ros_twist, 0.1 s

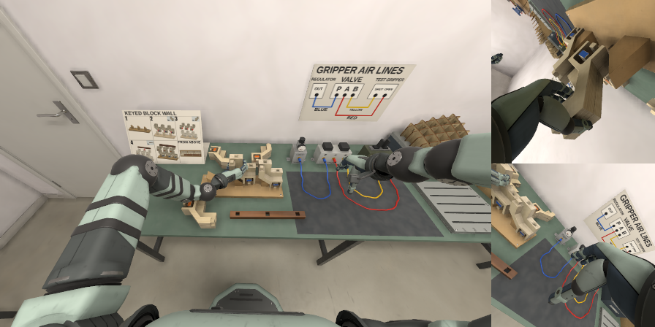R 447 -301 314, 0 0 -100, 100 -1 0, 77, tips 12 -7 104, 18 81 107, 3 85 105, -10 85 102. L 631 57 158, 99 0 -15, 0 100 0, 53, tips 13 -8 105, 17 -73 105, 4 -74 105, -11 -74 103. Base. Camera 134 1 726, 66 2 -75, 2 -100 0

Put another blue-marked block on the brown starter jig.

right_twist: {linear: {x: 0.000, y: 0.000, z: 0.000}, angular: {x: 0.00, y: 0.00, z: 0.00}}
right_gripper: {position: 0.077}
right_thumb: {thumb_x: 0.000, thumb_y: 0.000, thumb_z: 0.000}
right_index: {index_x: 0.000, index_y: 0.000, index_z: 0.000}
right_middle: {middle_x: 0.000, middle_y: 0.000, middle_z: 0.000}
right_ring: {ring_x: 0.000, ring_y: 0.000, ring_z: 0.000}
left_twist: {linear: {x: 0.002, y: 0.005, z: -0.024}, angular: {x: 0.00, y: 0.00, z: 0.00}}
left_gripper: {position: 0.039}
left_thumb: {thumb_x: 0.000, thumb_y: 0.000, thumb_z: 0.000}
left_index: {index_x: 0.000, index_y: 0.000, index_z: 0.000}
left_middle: {middle_x: 0.000, middle_y: 0.000, middle_z: 0.000}
left_ring: {ring_x: 0.000, ring_y: 0.000, ring_z: 0.000}
cmd_vel: {linear: {x: 0.000, y: 0.000}, angular: {z: 0.00}}
